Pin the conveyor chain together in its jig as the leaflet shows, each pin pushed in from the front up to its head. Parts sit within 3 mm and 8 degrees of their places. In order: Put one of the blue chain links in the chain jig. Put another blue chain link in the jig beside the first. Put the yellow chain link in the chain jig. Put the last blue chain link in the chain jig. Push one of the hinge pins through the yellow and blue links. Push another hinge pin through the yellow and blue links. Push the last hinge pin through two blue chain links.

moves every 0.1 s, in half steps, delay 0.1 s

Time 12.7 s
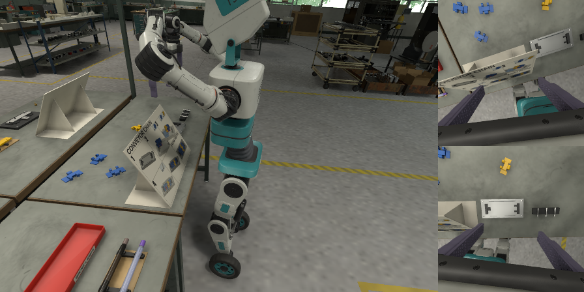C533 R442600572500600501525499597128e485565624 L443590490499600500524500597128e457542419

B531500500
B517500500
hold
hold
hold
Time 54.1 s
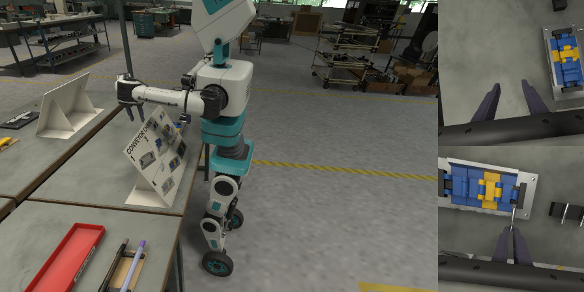C533 R460673575501600501508498600011e491591644 L390659550502596527600500492050e419582465

R499522462 L494498492
R496524486
R496518496
R494510500
R497504500
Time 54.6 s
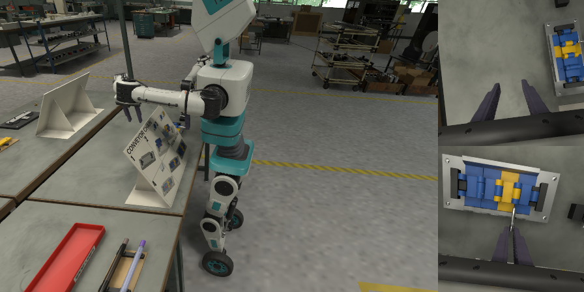C533 R460678567501600501509499600011e481595638 L388658548502596526600500492050e418582463

hold
hold
R494500500500504500500
R489502498500506500500
R484502499
R480500501
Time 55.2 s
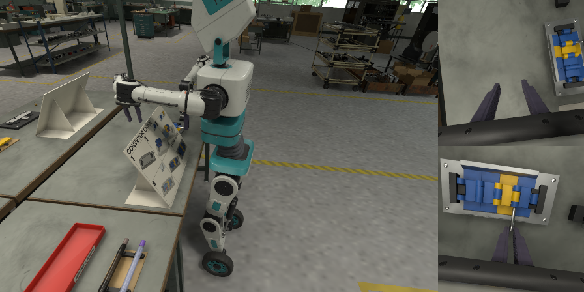C533 R458678567501600501511499599011e481595637 L388658548502596526600500492050e418582463

R473500503
R468500503
R466500502
R469500502
R475500501
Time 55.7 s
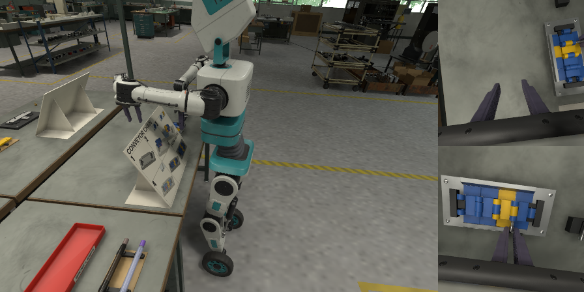C533 R450678568501600501511499599011e478595636 L388658548502596526600500492050e418582463

R480500501
hold
hold
hold
R494500500500500503514
R494500500500500503510
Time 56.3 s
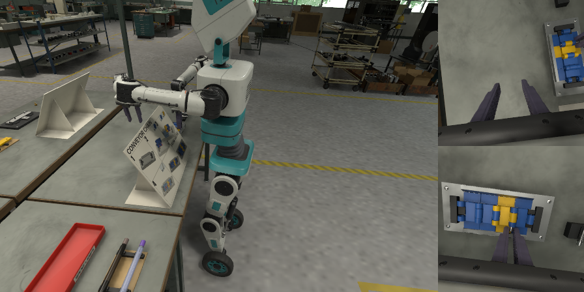C533 R447678568501600501511499599011e477595635 L388658548502596526600500492050e418582463

hold
hold
hold
R500502500500500500500
R503498500500500500505
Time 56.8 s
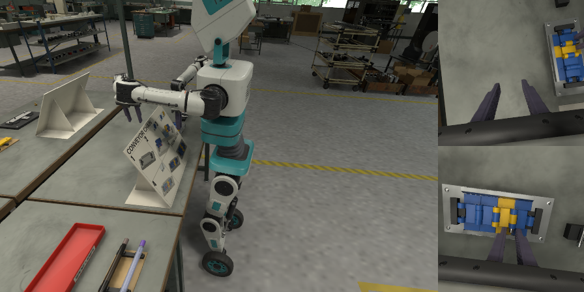C533 R446678568500600501511499599021e477595635 L388659548502596526600500492050e418582463

R506494500
R506488500
R501482499
R499476507
R504470522
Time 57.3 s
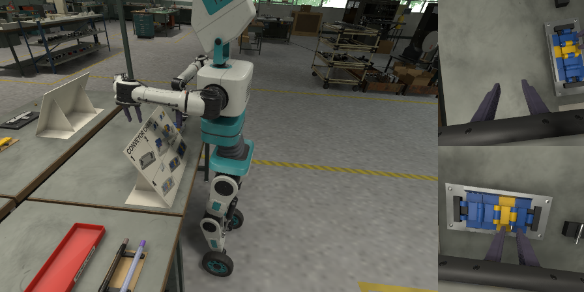C533 R447675568500600501511499599026e478594635 L388658548502596526600500492050e418582463

R513474552
R517486586
R520496607500498500500e599486554
R520500615
R520502618501498499500 L500500500
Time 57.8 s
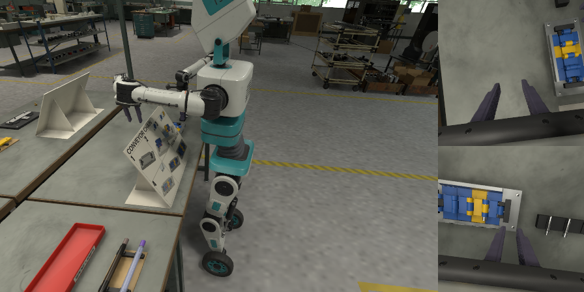C533 R451671589500600500510500599026e495590646 L388659548502596526600500492050e418583463

R519502619501498499500
R519504614
R518506600
R512508576503498500500
R505512548
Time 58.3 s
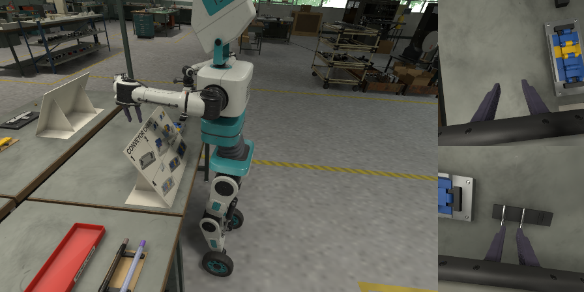C533 R457672619500600500509500600026e522590652 L388659548502596526600500492050e418583463

R503510524
R500504508
hold
R500500500
hold
R500506500
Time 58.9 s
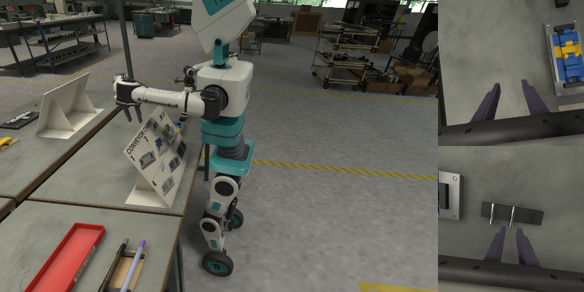C533 R457673624500600501508499600026e525591652 L388659548502596526600500492050e418583463

R499516499
R497524497
R497526497
R499524499
R500516500
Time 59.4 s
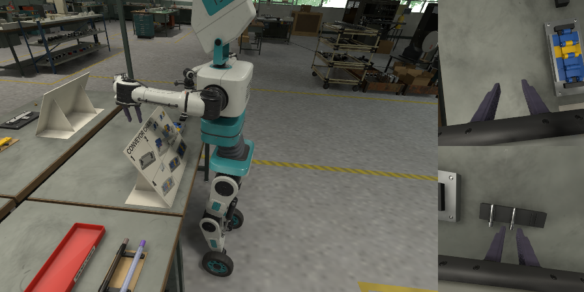C533 R457678623501600501508499600026e523592652 L388659548502596526600500492050e418583463

R500508500
hold
hold
R500500500500500500474
hold
hold
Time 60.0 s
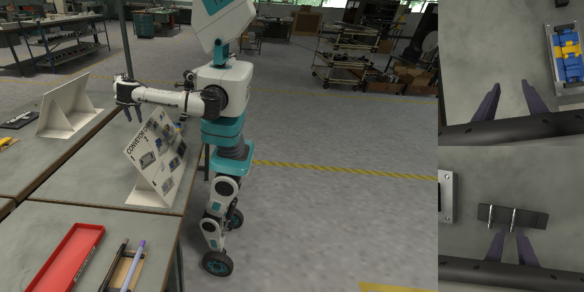C533 R457680623500600501509499600026e523592652 L388659548502596526600500492050e418583463

hold
hold
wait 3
R501488499
R501474496
R502468480e496486502
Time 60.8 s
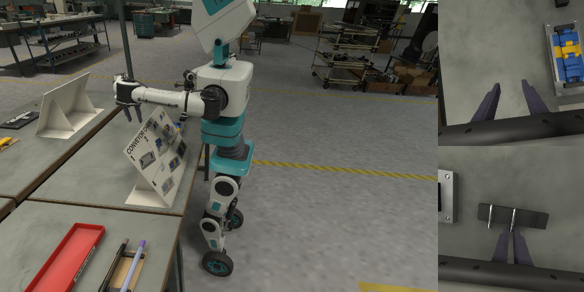C533 R457679623500600501508499600011e523592652 L388659548502596526600500492050e418583463

R504468460
R505478429
R506492401
R506498389
R507500385
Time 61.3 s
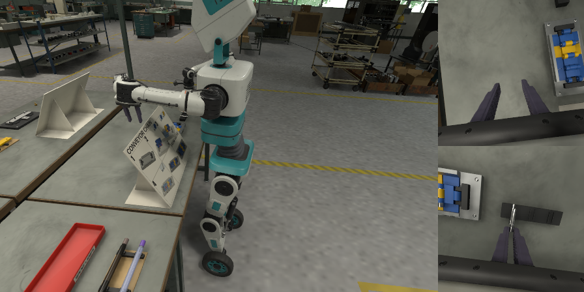C533 R458673608500600502509498600011e517590651 L388659548502596526600500492050e418582463

R505500384
R504500382e395504464
R504500382e388502450
R503498387497502500500e395504443
R504500404
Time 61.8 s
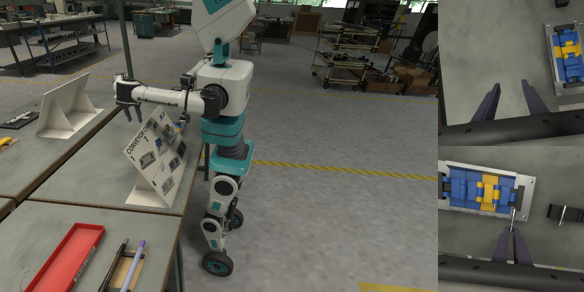C533 R459673575500600502508498600011e488592642 L388659548502596526600500492050e418582463

R503506422
R500520452
R498528479
R495522493
R494514500
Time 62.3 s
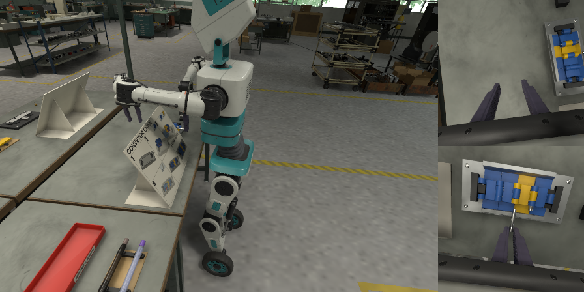C533 R459676558501600501509499600011e472596630 L388659548502596526600500492050e418583463

hold
R499502501
hold
hold
R494500500500498500500
R487500502
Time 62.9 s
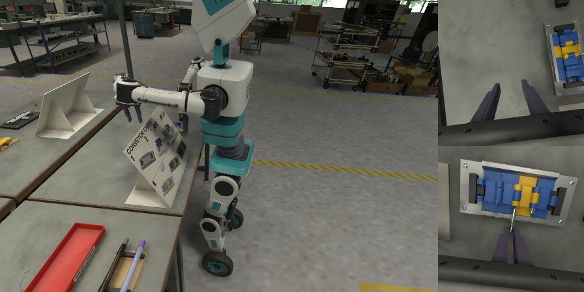C533 R458678558500600501509499600011e472597630 L388659548502596526600500492050e418583463

R483500501500498500500
R482500502
R475500504
R469500504
R468500503
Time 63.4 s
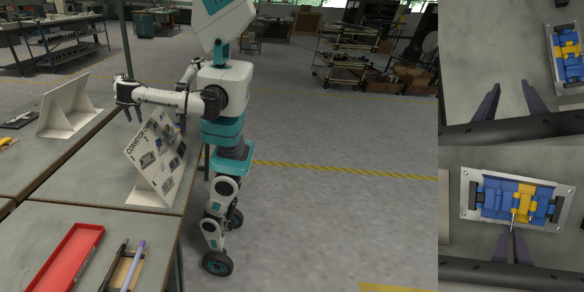C533 R453678558501600501508499600011e471596630 L388659548502596526600500492050e418583463

R469500502
R475500501
R483500501
R492500500
hold
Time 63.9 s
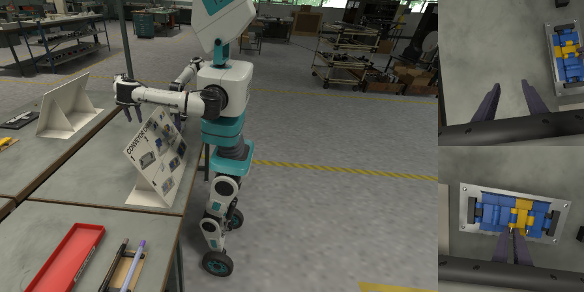C533 R446678559501600501508499600011e470596629 L388659548502596526600500492050e418583463

hold
R496500502500500500515
R496500502500500500510
hold
hold
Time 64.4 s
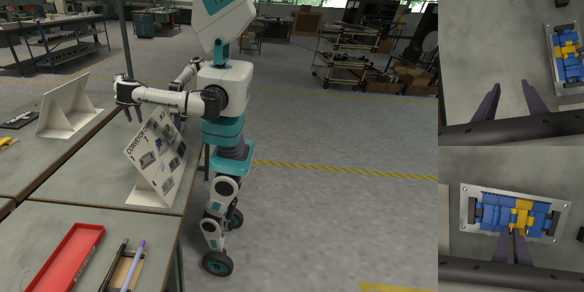C533 R446678559502600500508499600011e470596629 L388659548502596526600500492050e418583463

hold
hold
R501500499501500501505
R504496498
R506492500
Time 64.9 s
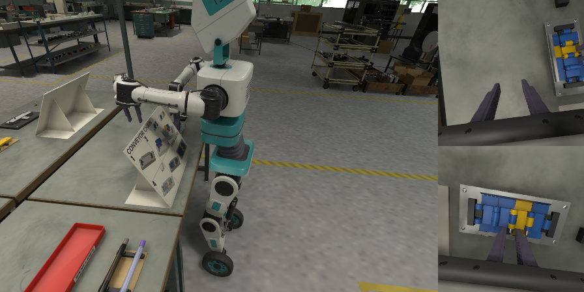C533 R446678559501600501508499600021e470596628 L388659548502596526600500492050e418583463

R503486500
R500482503
R502474513
R507470531
R514476562
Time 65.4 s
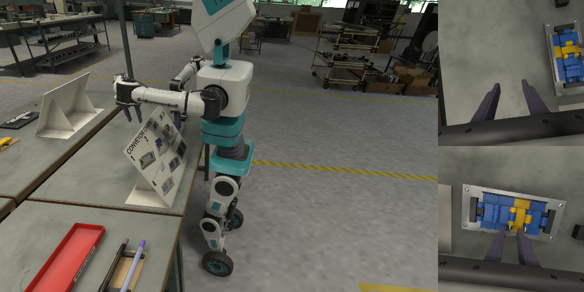C533 R446674560500600501508499600026e471594630 L388659548502596526600500492050e418583463

R520486588
R522496601499502499500e595488564
R520502607e601490556
R518504611e606496547
R519504614e604496537
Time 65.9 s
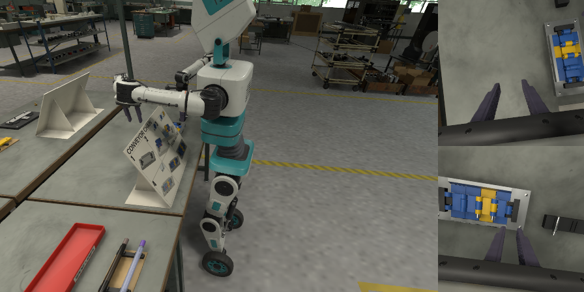C533 R451670584500600500509500600026e493590645 L388659548502596527600500492050e418582463

R517504604
R513506587
R507510561
R503510532
R501508514
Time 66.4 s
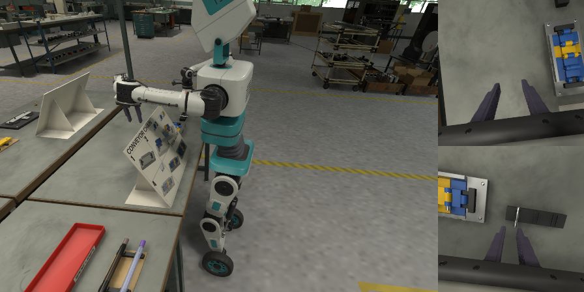C533 R456672609501600500509500600026e516590651 L388659548502596526600500492050e418583463

hold
R500500500
hold
hold
hold
R497510500
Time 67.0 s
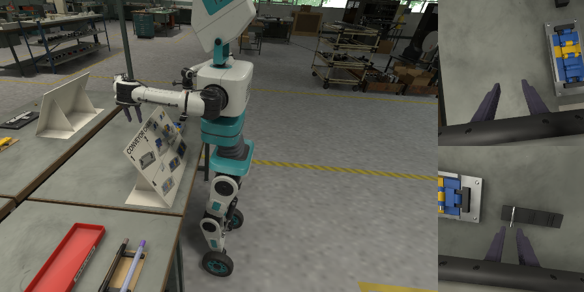C533 R456673611501600500509500600026e517590651 L388659548502596526600500492050e418582463

R497522500
R500528500
R500528500
R500520500
R500512500501502501500
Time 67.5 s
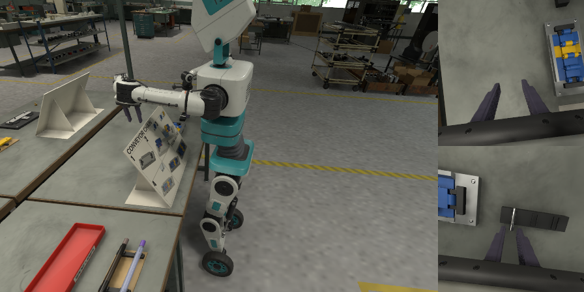C533 R456679611501600500509499600026e516592651 L388659548502596526600500492050e418582463

hold
R500500500500500500500
hold
R499500501500500500474
R500500500
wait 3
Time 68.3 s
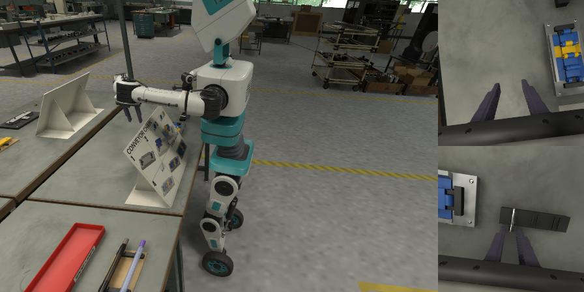C533 R455680611501600501509499600018e515592651 L388659548502596526600500492050e418582463

hold
hold
hold
R500486500
R500472494
R503466470
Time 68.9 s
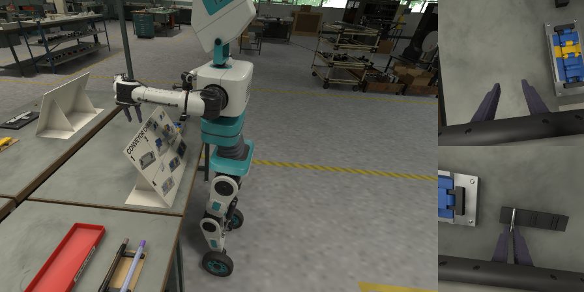C533 R455678611500600501509499600011e516592651 L388659548502596526600500492050e418582463

R506470446
R505482413e440494489
R504492388e410494478
R508498375e396502468
R512498371
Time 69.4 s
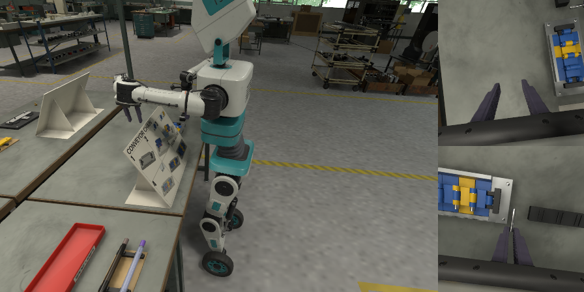C533 R457672589500600502509498600011e503590649 L388659548502596526600500492050e418583463

R510498372
R506498376
R504502388
R506508403
R504516433
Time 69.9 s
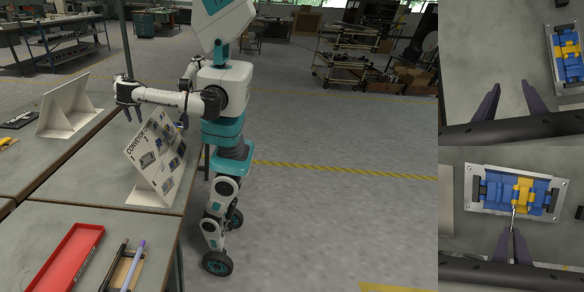C533 R459673555501600502509498600011e472594630 L388659548502596526600500492050e418583463

R500524465
R495524488
R493518499
hold
R499502501
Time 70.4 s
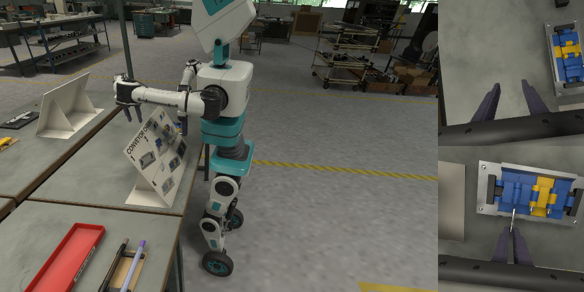C533 R458678548501600501509499600011e465598622 L388659548502596526600500492050e418583463

hold
hold
R492500500
R486500501
R483500501
R482500500
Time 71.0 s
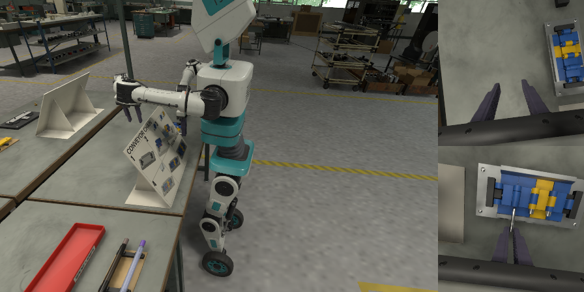C533 R457678549501600501509499600011e465598622 L388659548502596526600500492050e418583463

R475500501
R469500502
R466500502
R466500502
R475498501
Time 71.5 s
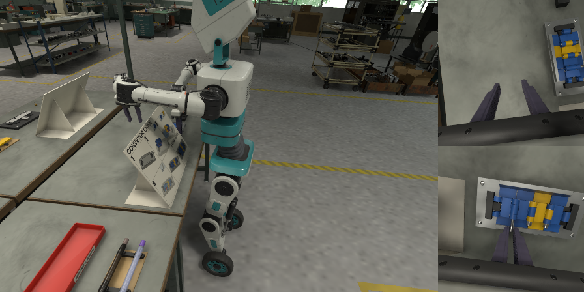C533 R449678549501600501509499600011e464598621 L388659548502596526600500492050e418583463

R483498501
R490500502
hold
hold
R497500500499502501514
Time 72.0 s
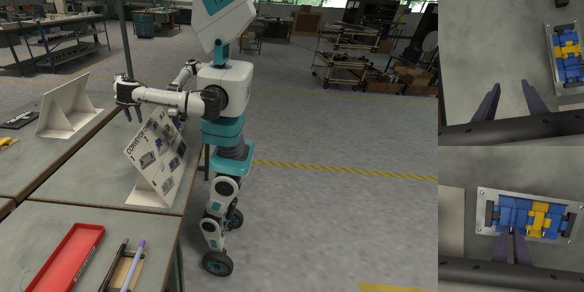C533 R445678549501600501509499600011e464598621 L388659548502596526600500492050e418583463

R497500500499502501510
hold
R497500500501500501500
hold
hold
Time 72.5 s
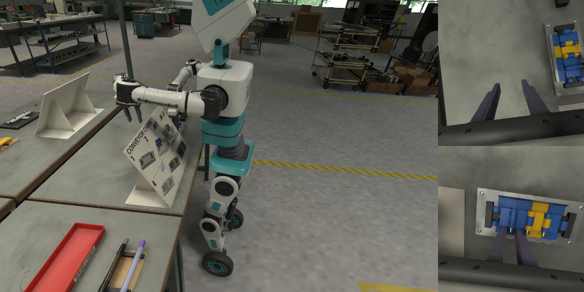C533 R445678549501600501510499600021e464598621 L388659548502596526600500492050e418583463

R501498501500500500505
R506496500
R506488500
R503476500
R500454506
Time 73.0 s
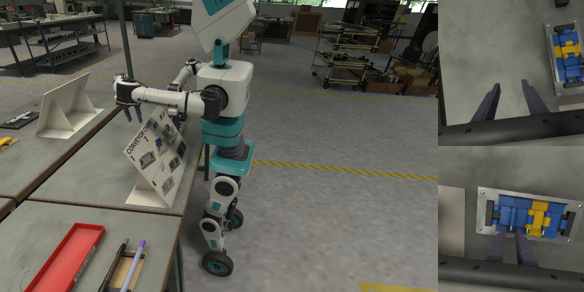C533 R446677549500600501510499600026e464597621 L388659548502596526600500492050e418583463

R502430513e506452511
R504416522e517444523
R505414537e527454530
R505430537
R504454528
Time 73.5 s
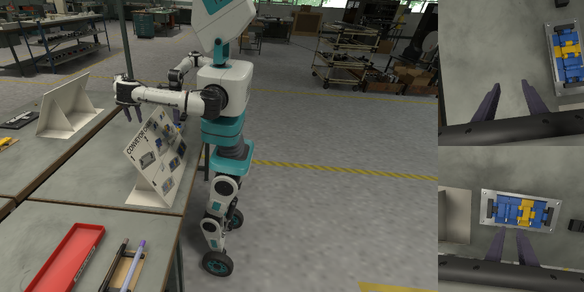C533 R446657554500600501510499600026e468586626 L388659548502596526600500492050e418582463

R502476515
R500490506
hold
hold
hold
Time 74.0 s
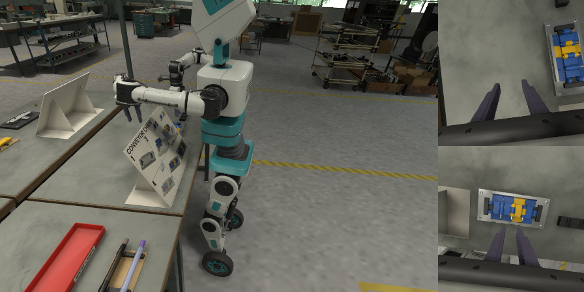C533 R447651558500600501510499600026e471583630 L388659548502596526600500492050e418583463

hold
hold
hold
hold
hold
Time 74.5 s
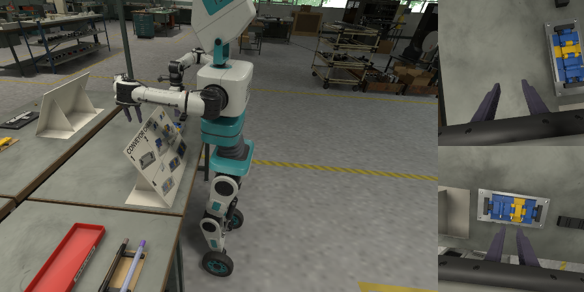C533 R447651558500600501510499600026e471583629 L388659548502596526600500492050e418582463

hold
hold
hold
hold
hold
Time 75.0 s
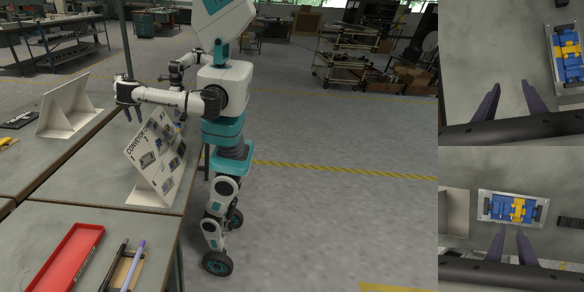C533 R447651558500600501510499600026e471583629 L388659548502596526600500492050e418582463

done
